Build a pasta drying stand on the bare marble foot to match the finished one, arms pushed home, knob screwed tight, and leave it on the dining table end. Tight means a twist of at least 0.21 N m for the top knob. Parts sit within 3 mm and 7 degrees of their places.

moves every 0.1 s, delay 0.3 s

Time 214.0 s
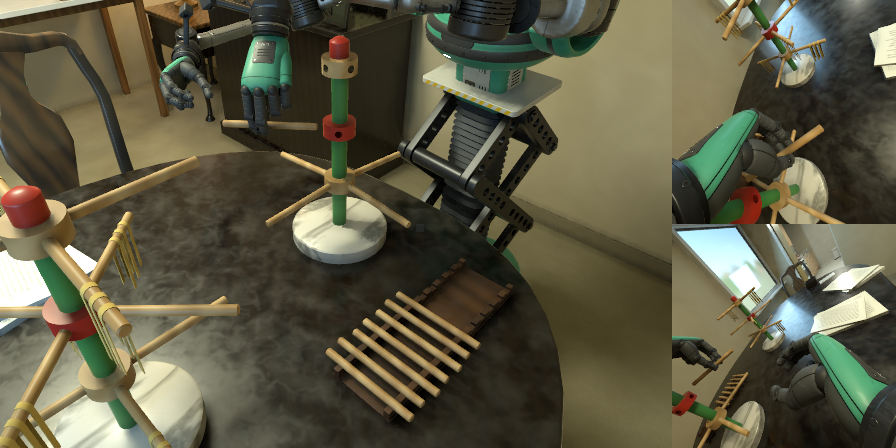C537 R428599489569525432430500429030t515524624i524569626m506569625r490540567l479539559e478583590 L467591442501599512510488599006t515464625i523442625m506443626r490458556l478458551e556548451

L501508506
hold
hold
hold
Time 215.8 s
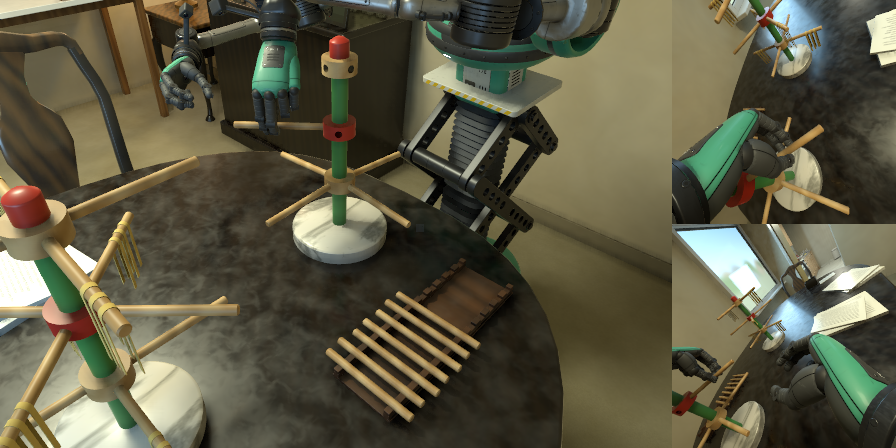C537 R428599489569525432430500429030t515524624i524569626m506569625r490540567l479539559e478583590 L471594447502599514510486598006t515464625i523442625m506443626r490458556l478458551e557550449

L507504498e505496494
L508505498500499500500
L508505499500499500500
L507505500
L505504500
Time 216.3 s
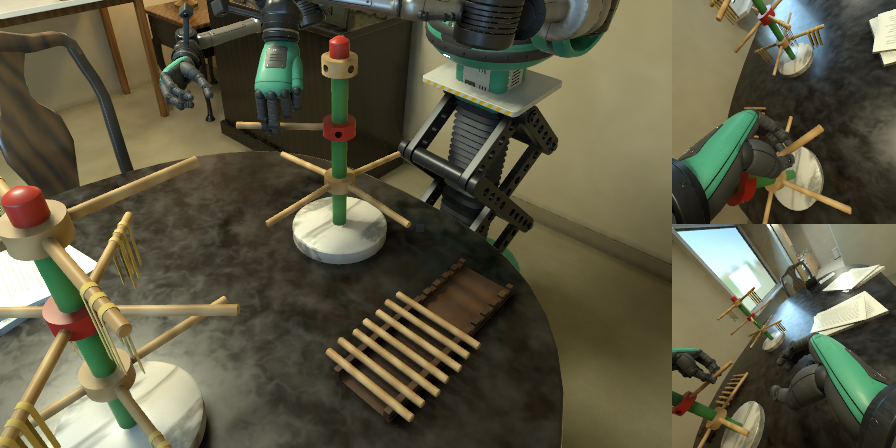C537 R428599489569525432430500429030t515524624i524569626m506569625r490540567l479539559e478583590 L472594447502599514509486599006t515464625i523442625m506443626r490458556l478458551e558550447

Lt500488496m500506498r500499500
hold
Lm500505498
hold
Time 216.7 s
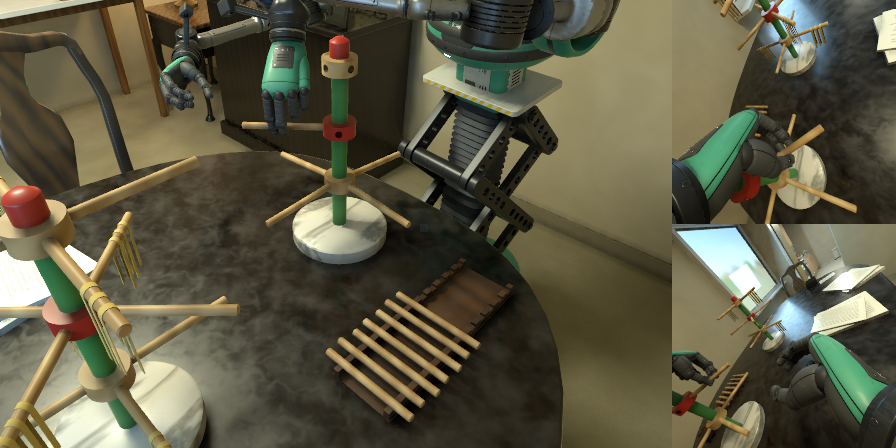C537 R428599489569525432430500429030t515524624i524569626m506569625r490540567l479539559e478583590 L474594447501599514508486599003t516462624i523444625m506444625r490458556l478458551e560549445

L501501500
hold
L501501500
Li499505498
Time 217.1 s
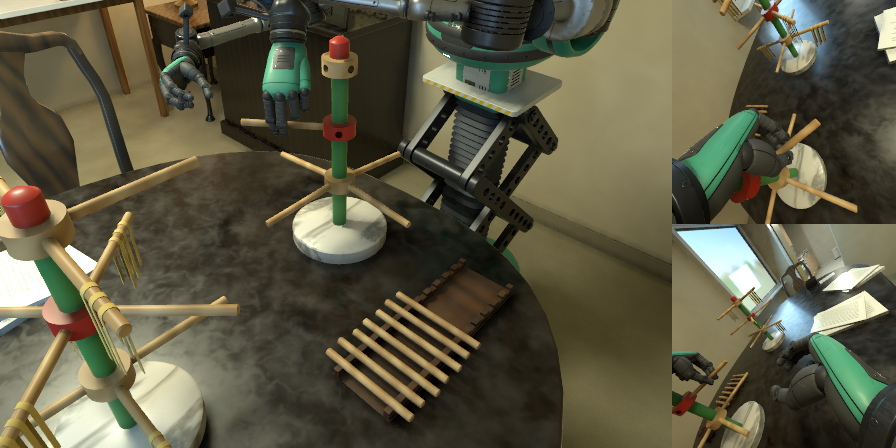C537 R428599489569525432430500429030t515524624i524569626m506569625r490540567l479539559e478583590 L475595447502599514508486599000t516459623i523444625m506446625r490457556l478458551e560549445

Lt500494498
Lt500497499i500502499m500502499
Lt500501500i500499500m500499500
Li500499500
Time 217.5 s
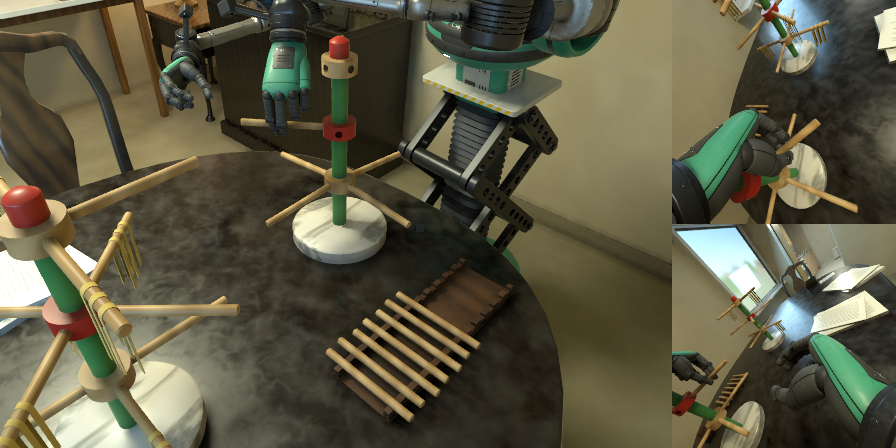C537 R428599489569525432430500429030t515524624i524569626m506569625r490540567l479539559e478583590 L475594447502599514508486599000t516459623i523444625m506446625r490457556l478458551e560549445

Lt500501500i500499500m500499500
Lm500500499
hold
Lt500502500i500498500m500499499
Lt500502499
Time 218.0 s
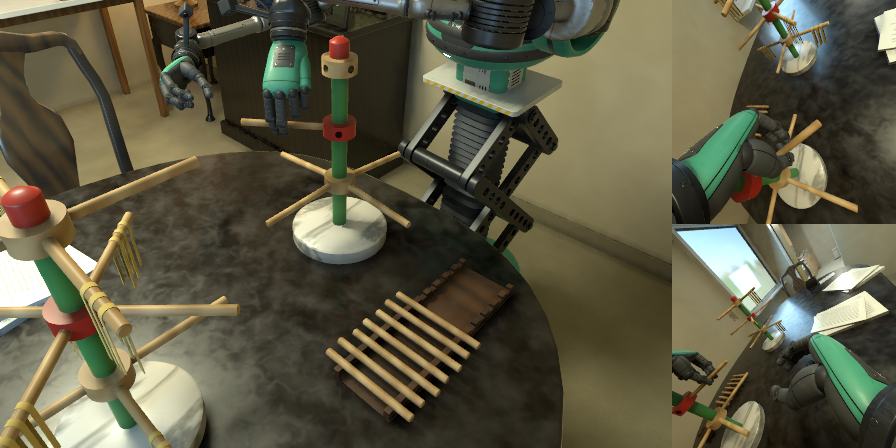C537 R428599489569525432430500429030t515524624i524569626m506569625r490540567l479539559e478583590 L475594447502599514508486599005t516462624i523441625m506442626r490457556l478458551e560549445

Li499498499
Lm499500499
Lt500507501i500494500m499492499r500502503l500501503
Lt499508501i501494501m499489499r500503504
Lt499507501m500492500r500502506l501502506
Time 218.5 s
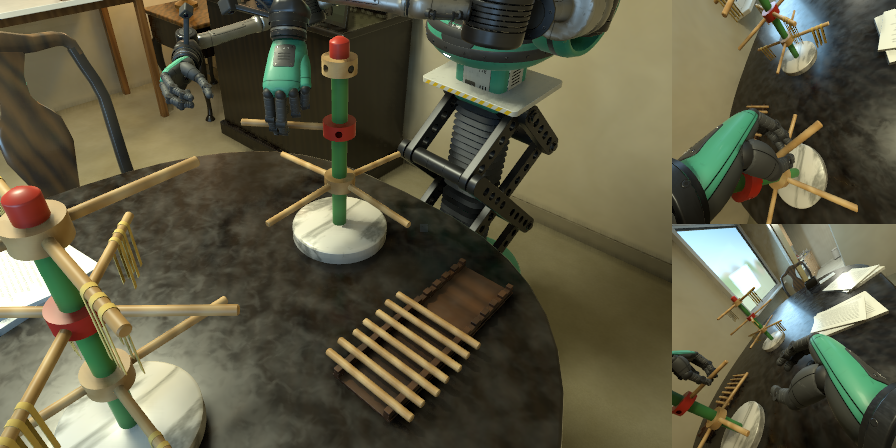C537 R428599489569525432430500429030t515524624i524569626m506569625r490540567l479539559e478583590 L475593447501599514508486599009t516464623i523439625m506441626r490457556l478458551e560549445

Lt499504501m501498501r500500504l500501503
Lr500500503
Lt500501500r500500502l500500502
Lm500501500r500500502
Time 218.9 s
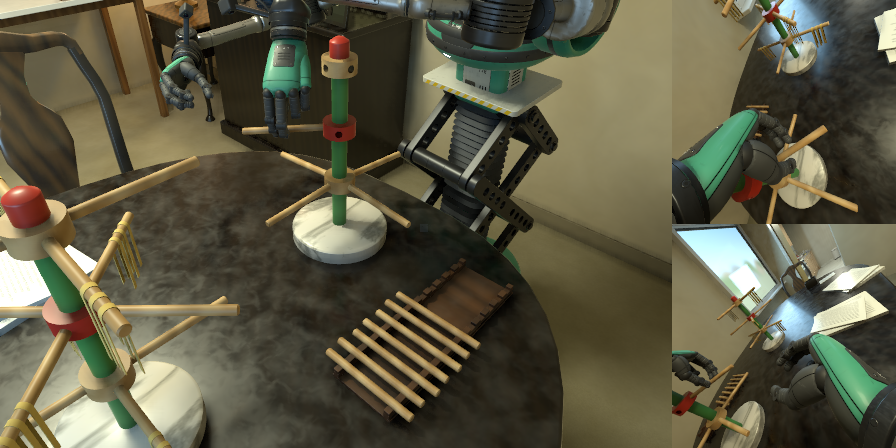C537 R428599489569525432430500429030t515524624i524569626m506569625r490540567l479539559e478583590 L475593447502599514508486599025t515472624i524433625m506431625r490460561l478460555e560549445

Lr500500502
Lr500500502l501500502
hold
L500504500
L500498499
L500491498t500499500i500501500m500502500
L500484495m500501500
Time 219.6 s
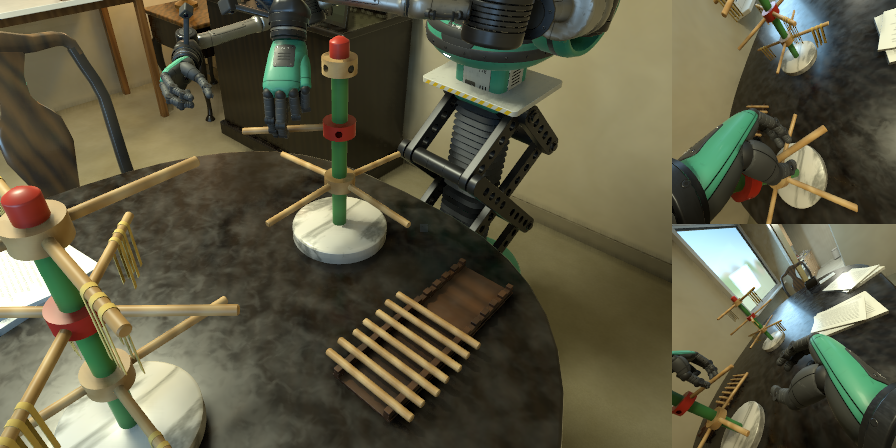C537 R428599489569525432430500429030t515524624i524569626m506569625r490540567l479539559e478583590 L475594447502599514508486599025t515473624i524433625m506433625r490460566l479461559e560549445

L501480492499500500500t501494499i500503499m500503499r500500499l500500499
L505482482499501500500t500497500i500503500m500504500r500501500l500501500
L510489470498503500500t500498500i500501500m500502500r500501500
L514498458497505500500t500501500r500500501l500500501
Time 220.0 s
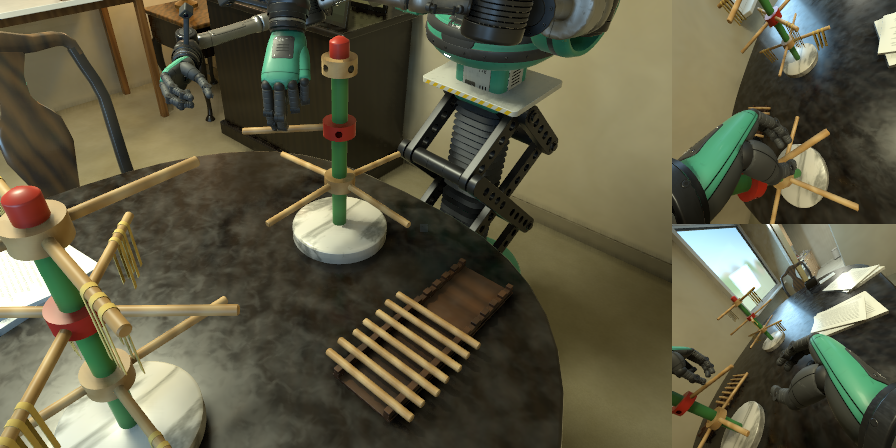C537 R428599489569525432430500429030t515524624i524569626m506569625r490540567l479539559e478583590 L475589446502599514508486599024t515473624i524434625m506434625r490460566l479460559e560547445

L518506451497506501500t499500500m500501500e526499475
L522515450497506501500t500495499i500502500m500503499r500499499l500500499e530501473
L524519452496506501500t500501500i500499500m499500500r500500499l501500500
L525525456496507501500t501497500i500502500m500501500
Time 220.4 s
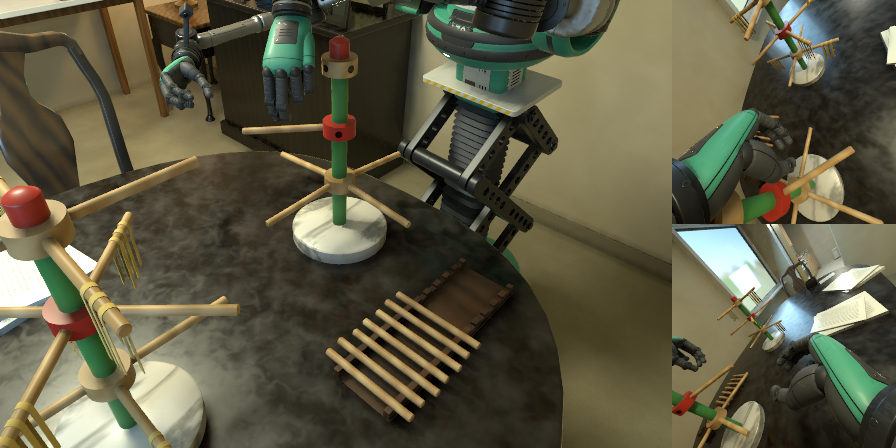C537 R428599489569525432430500429030t515524624i524569626m506569625r490540567l479539559e478583590 L478582434502599511512489599018t515470624i524436625m506436625r490460566l479461559e565544441

L527529458496508501500t500502501i500500501m500499501r500500501l500500501
L530533462495508501500t500499500i500501500m500501500
L532537467495509502500t500501500i500501500m500499500
L533539472494510502500m501500500e543512484
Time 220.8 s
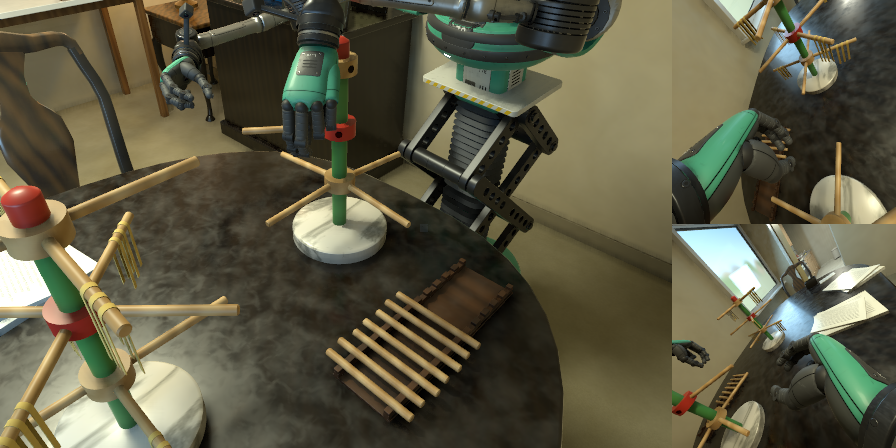C537 R428599489569525432430500429030t515524624i524569626m506569625r490540567l479539559e478583590 L487587413502600506522494597016t515468624i524436625m506438625r490460566l479461559e578547430

L534541477494510502500m500499500
L536543482495510503500
L538546486495511503500
L538545489494511503500
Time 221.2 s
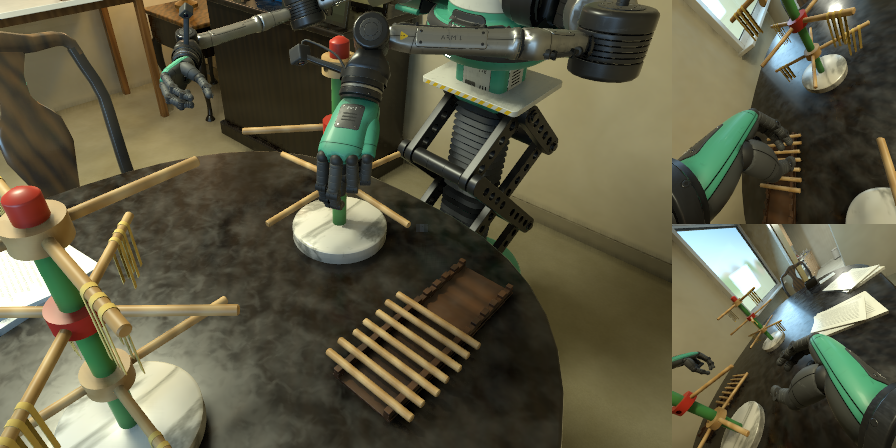C537 R428599489569525432430500429030t515524624i524569626m506569625r490540567l479539559e478583590 L500601398500600498535502594016t515468624i524438625m506437625r490460566l478461560e596553421

L539545492494511504500m500501500
L539545494494512504500
L540545495494513504500
L536539496495512504500
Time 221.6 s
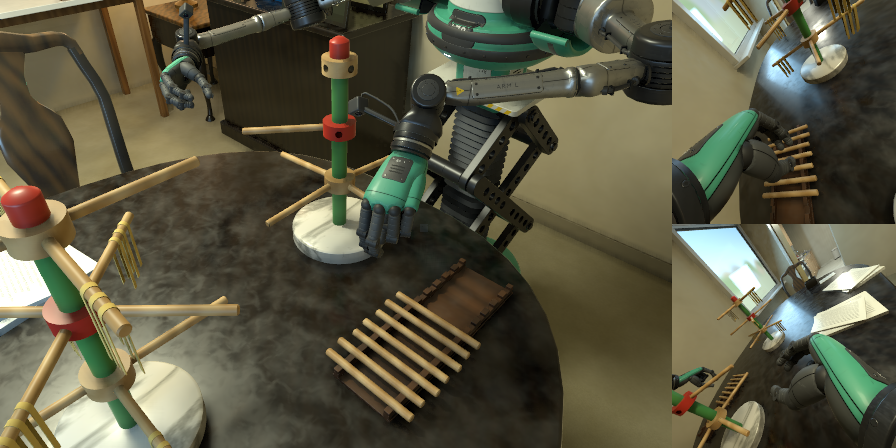C537 R428599489569525432430500429030t515524624i524569626m506569625r490540567l479539559e478583590 L516617391495599489549512587016t515469624i524438625m506437625r490460566l478461560e616560418

L530534496496510504500
L522527497497508503500
L516521498498506502500
L509513499499503502500
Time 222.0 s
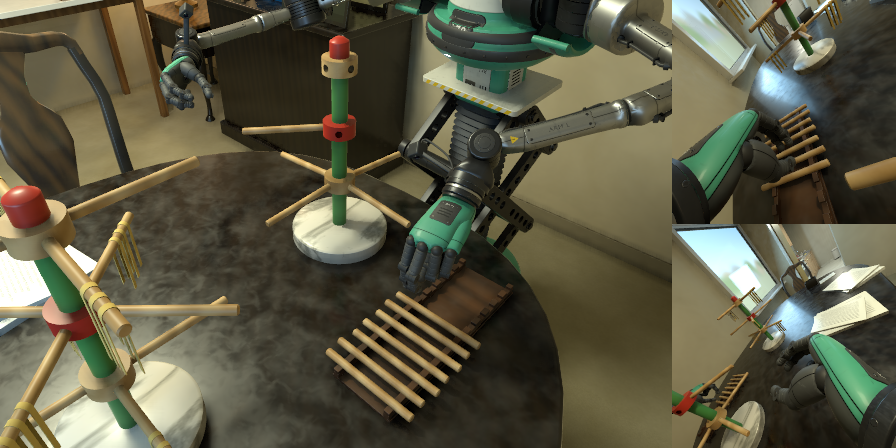C537 R428599489569525432430500429030t515524624i524569626m506569625r490540567l479539559e478583590 L531633388487598482562522575016t515469624i524438625m506438625r490460566l478461560e635564421

L504508499
hold
hold
hold
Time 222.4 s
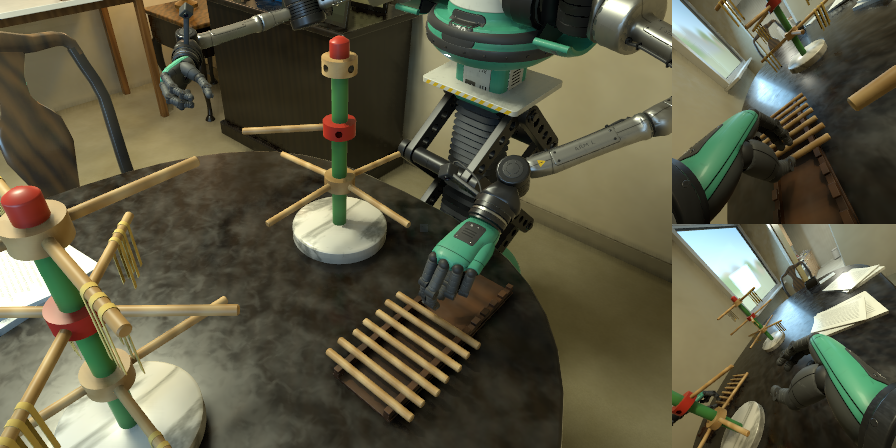C537 R428599489569525432430500429030t515524624i524569626m506569625r490540567l479539559e478583590 L539641387482596480568527568016t515469624i524438625m506438625r490460566l478461560e641566424

hold
hold
L499504500
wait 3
L499512499
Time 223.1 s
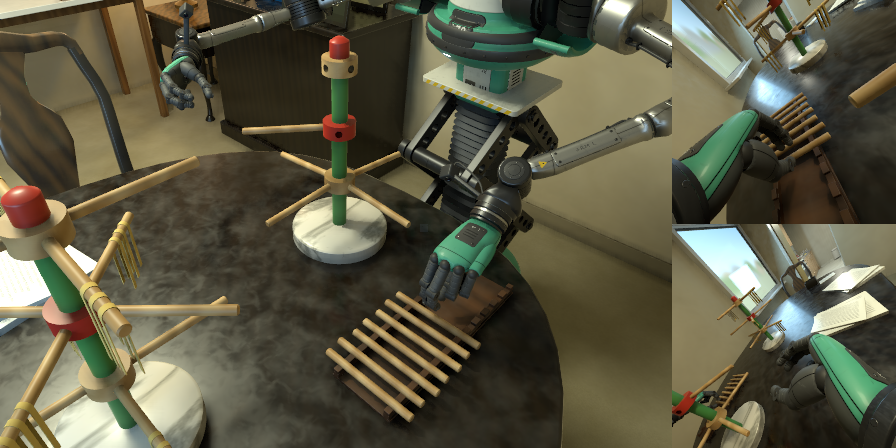C537 R428599489569525432430500429030t515524624i524569626m506569625r490540567l479539559e478583590 L538641387481596480568527569016t515469624i524438625m506438625r490460566l478461560e642566424

L498519497500501500500
L498522497e490503497
L498520497t500498500i500503500m500502500
L497514497t500496500i500505500m500505500
L498509497i500505500
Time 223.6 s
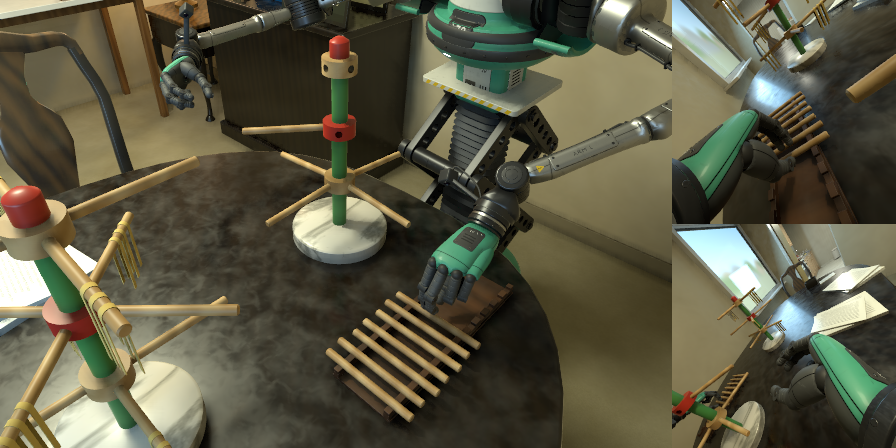C537 R428599489569525432430500429030t515524624i524569626m506569625r490540567l479539559e478583590 L538644386481596481568527568016t515469624i524438625m506438625r490460566l478461560e640567423

Lt500496500i500506500m500505500
Lt500499500i500501500m500501500
Lt500495499i499502499m500502499r500500499l500500499
Lt501490497i499504498m500503498r500500497l501500497
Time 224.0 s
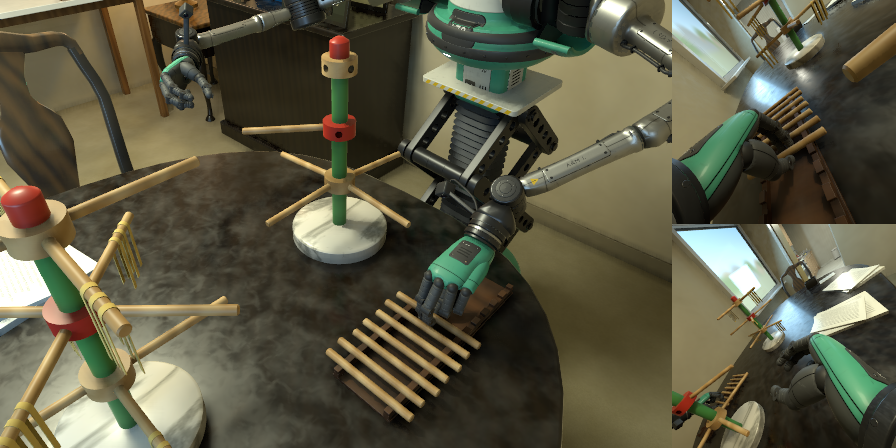C537 R428599489569525432430500429030t515524624i524569626m506569625r490540567l479539559e478583590 L537648385481596481568527568010t515466624i524442626m506442625r490460566l478461560e637567422

Lt501488496i499505498m500504498
Li499505498m500504498r500500497l501499497
Lt501488496i499507498m500506498r500500497l501499497
Lr500500497
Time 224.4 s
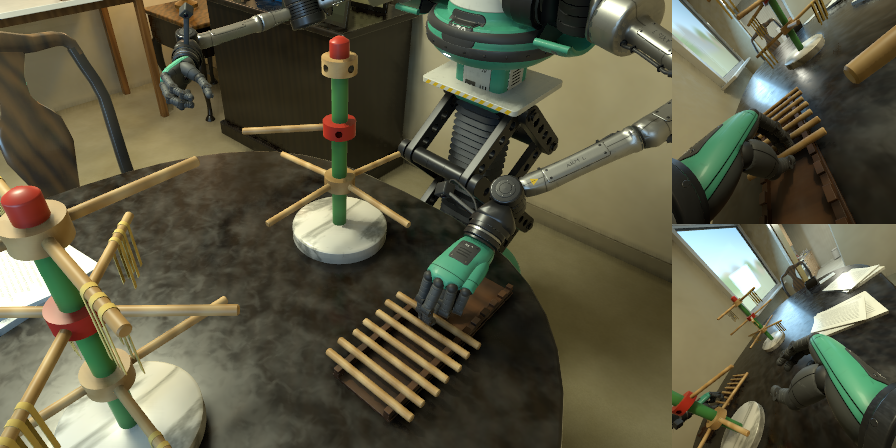C537 R428599489569525432430500429030t515524624i524569626m506569625r490540567l479539559e478583590 L537648385481596481568527568008t515466625i524443626m506443625r490460565l479461559e637568422

L500500500t501489497i499506498m499505498r500500497l500500498
L500491500t501490497r500500497l500500498
L499479502500502500500l500500498
L498468506501504499500t501490497i499505498r500499497l500499498
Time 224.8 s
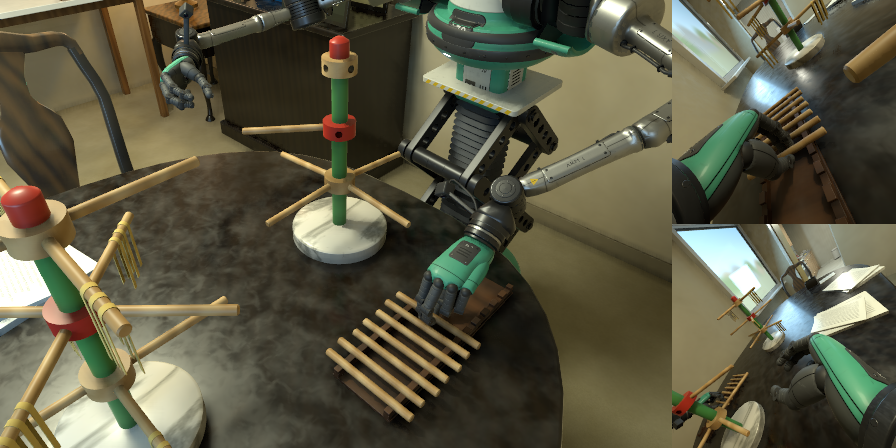C537 R428599489569525432430500429030t515524624i524569626m506569625r490540567l479539559e478583590 L537648385481596481568527568007t515465624i524443626m507443625r490460562l479460555e637568422

L495460512501507499500m500504498
L492457520501509499500l500499499
L489460528501511499500t501491497r499499499l500499499
L487464534501512498500
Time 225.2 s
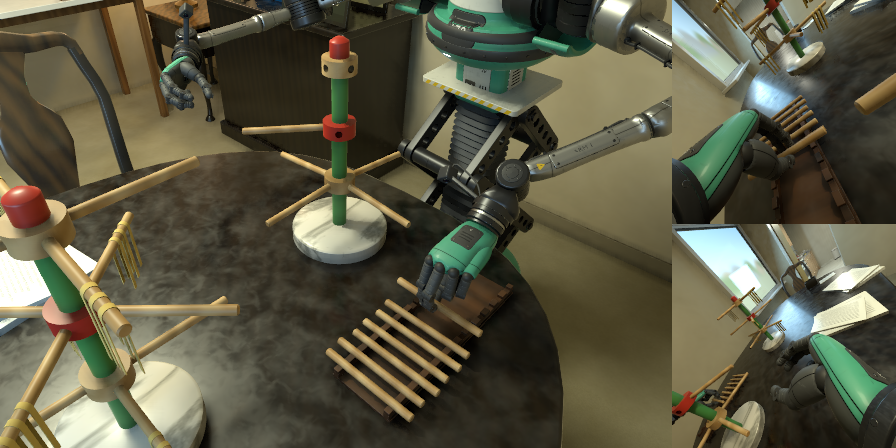C537 R428599489569525432430500429030t515524624i524569626m506569625r490540567l479539559e478583590 L536638386481596481570526566007t515466624i524443625m506443625r490460558l479460552e640564423

L486468538501513498500r500498499
L486472542502513498500
L486476545502513498500
L486479547501513498500e492492496
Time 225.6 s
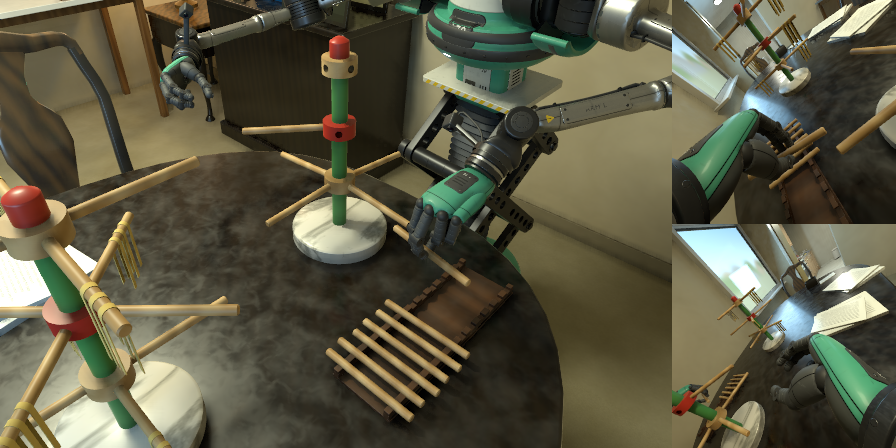C537 R428599489569525432430500429030t515524624i524569626m506569625r490540567l479539559e478583590 L532619397480597485580525555008t515466624i524443625m506443625r490458556l478458551e645560424

L487483549501513498500e489489495
L488486551501513498500e487492495
L489488552501512498500e483494495
L490490552501511499500e480493495
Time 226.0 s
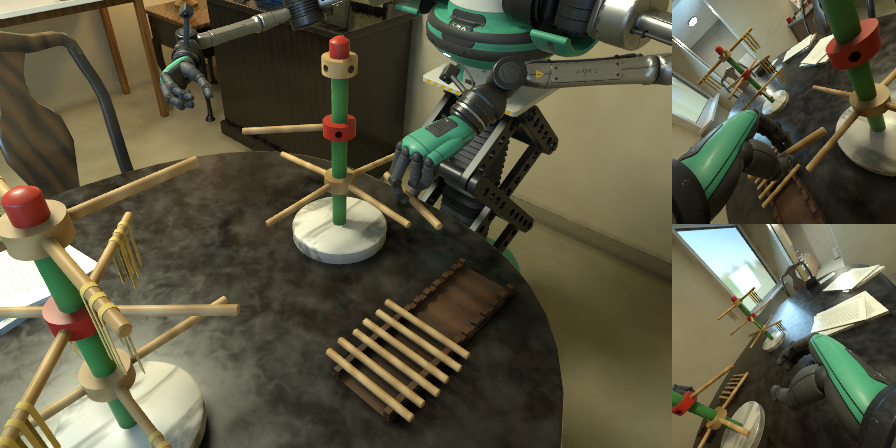C537 R428599489569525432430500429030t515524624i524569626m506569625r490540567l479539559e478583590 L526607416481598490589522539008t515466624i524443625m506443625r490457556l478458551e643557424

L490493553501511499500e477492494
L490496554501511498500e471492494
L488495553501510498500
L486497553501509499500
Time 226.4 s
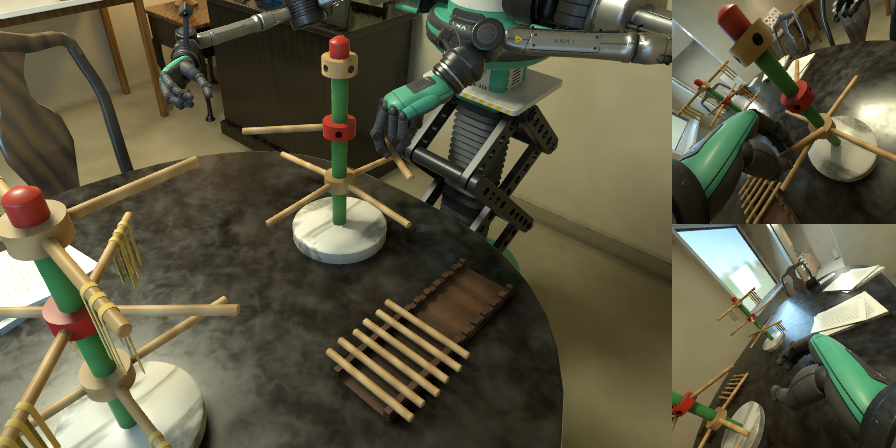C537 R428599489569525432430499429030t515524624i524569626m506569625r490540567l479539559e478583590 L521599438482598494595519523008t515466624i524443625m506443625r490457556l478458551e636554421

L483499551500509499500
L479500547500509499500e452490501
L476501537501508499500e456490504
L475501524501506500500
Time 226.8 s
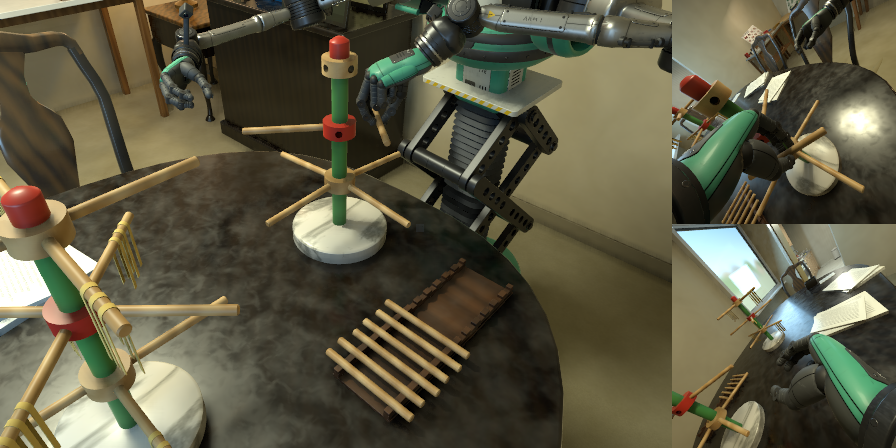C537 R428599489569525432430500429030t515524624i524569626m506569625r490540567l479539559e478583590 L516595461483599498598517509008t515466624i524443625m506443625r490457556l478458551e622551419

L477502512500505500500
L482502505500504500500
L488503501
hold
